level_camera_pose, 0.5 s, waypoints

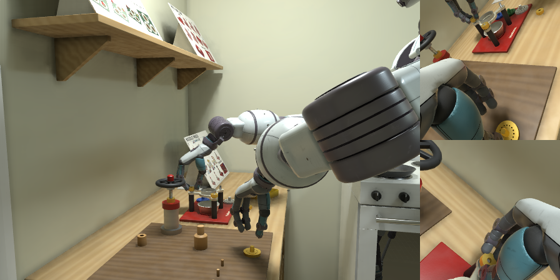R -74 338 1333, 0 100 0, -100 0 5, 17, tips 22 39 153, 33 77 154, 8 75 154. L 118 371 962, -1 100 -1, 59 0 -81, 40, tips 21 -28 153, 34 -88 154, 9 -88 154. Base. Camera 457, 0 12 99, 100 1 0
R481585583500600500400500505017t500500500i500500500m500500500 L529593491499600499559500419040t500500500i500500500m500500500 B500500500

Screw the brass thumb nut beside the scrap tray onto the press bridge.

R481585583500600500406500535002t499511497i498491498m500495498 Li500501500
